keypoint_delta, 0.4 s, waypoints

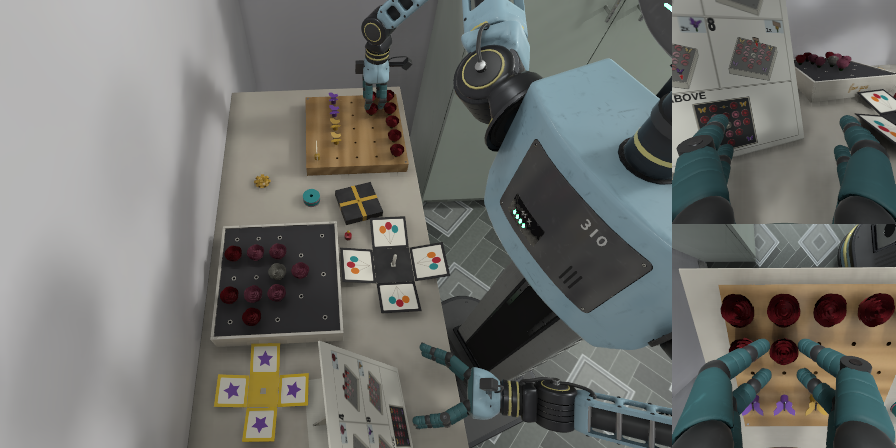R 99 793 900, 0 100 0, 5 0 -100, 28, tips 19 -22 131, 19 22 131, -19 22 131, -19 -22 131. L 163 826 154, -95 26 19, 20 0 98, 112, tips 19 66 131, 19 -66 131, -19 -66 131, -19 66 131. Base. Camera 1642, 0 85 53, 100 1 0

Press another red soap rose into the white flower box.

R497530499i500500500m500500500r500499500 L500500500500500500500500500t500500500i500500500m500500500 B500500500
